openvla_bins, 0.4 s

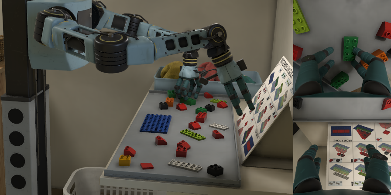R 289 16 1452, 45 88 16, 13 -25 96, 112, tips 19 -66 131, 19 66 131, -19 66 131, -19 -66 131. L 176 -6 2074, -4 97 24, -73 14 -67, 44, tips 18 32 130, 19 -28 130, -19 -28 130, -19 31 131. Base. Camera 559, 3 -97 -26

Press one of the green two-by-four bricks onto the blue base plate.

128 128 128 128 128 128 255 128 128 128 128 128 128 128 128 128 128 128 128 128 121 126 128 128 128 70 128 128 128 128 126 129 128 126 129 128 129 129 128 128 128
